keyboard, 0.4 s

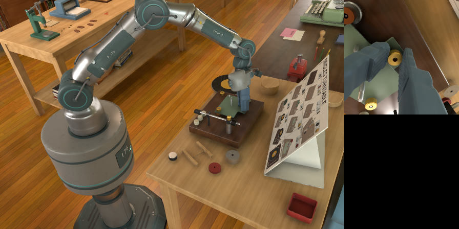R 216 803 984, 3 97 -24, 11 -24 -96, 19. Base. Camera 876, -7 63 77, 99 10 0

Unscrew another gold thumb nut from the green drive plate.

> r1 x6
